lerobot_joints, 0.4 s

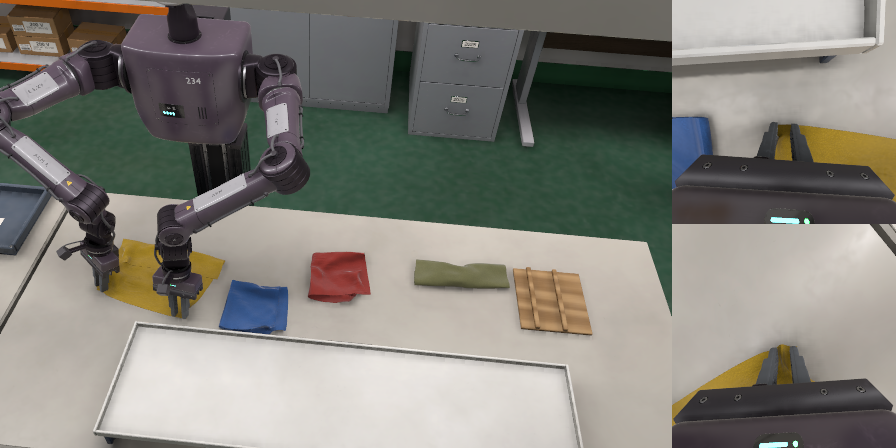R joints 92 38 -124 109 -62 -20 19, 429 -199 815, 16 -13 -98, -64 -76 0, 16. L joints 85 15 -113 88 -59 -15 -27, 492 27 815, 21 -3 -98, -16 -99 0, 18. Torso joints 749. Base. Camera 1401 467 2130, -69 -4 -72, -9 100 3
{"right_j1.pos": 91.8, "right_j2.pos": 37.7, "right_j3.pos": -124.0, "right_j4.pos": 108.8, "right_j5.pos": -62.0, "right_j6.pos": -20.2, "right_j7.pos": 19.2, "right_grip.pos": 15, "left_j1.pos": 85.0, "left_j2.pos": 15.5, "left_j3.pos": -113.4, "left_j4.pos": 88.3, "left_j5.pos": -59.4, "left_j6.pos": -15.3, "left_j7.pos": -27.0, "left_grip.pos": 16, "t1.pos": 748.8, "forward.pos": 0.0, "left.pos": 0.0, "turn_left.pos": 0.0}

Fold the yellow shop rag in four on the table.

{"right_j1.pos": 91.4, "right_j2.pos": 36.8, "right_j3.pos": -123.8, "right_j4.pos": 107.8, "right_j5.pos": -62.0, "right_j6.pos": -20.0, "right_j7.pos": 19.4, "right_grip.pos": 9, "left_j1.pos": 84.4, "left_j2.pos": 14.4, "left_j3.pos": -113.5, "left_j4.pos": 87.4, "left_j5.pos": -59.3, "left_j6.pos": -15.4, "left_j7.pos": -26.8, "left_grip.pos": 8, "t1.pos": 748.1, "forward.pos": 0.0, "left.pos": -0.1, "turn_left.pos": 0.0}
